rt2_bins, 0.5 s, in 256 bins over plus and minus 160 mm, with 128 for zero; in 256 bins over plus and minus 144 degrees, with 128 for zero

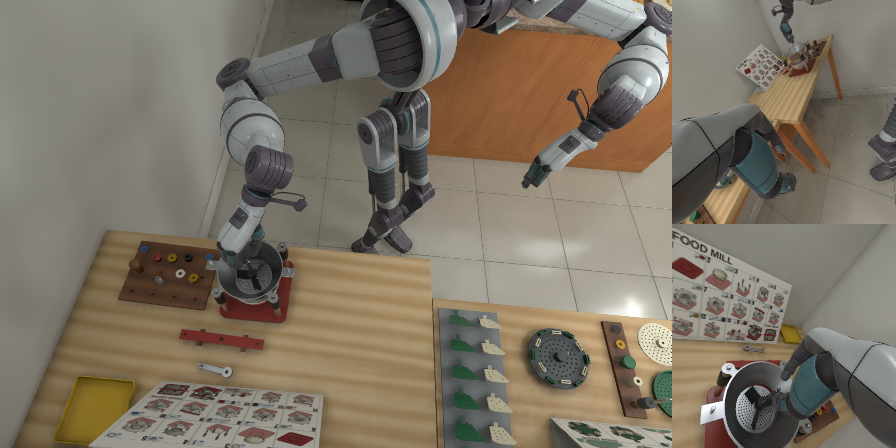R 110 -740 223, 1 -6 -100, 12 -99 7, 11, tips 22 36 153, 23 80 155, 9 54 91. L 414 23 226, -2 -2 -100, 2 100 -2, 23, tips 21 -28 153, 22 -88 154, 9 -54 93. Base. Camera 552 -855 1113, -36 34 -87, 64 77 3

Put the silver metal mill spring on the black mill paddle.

0 128 128 144 128 128 128 231 128 128 128 128 128 128 128 128 128 128 128 128 128 128 128 205 128 128 128 128 128 128 128 128 128 128 128 128
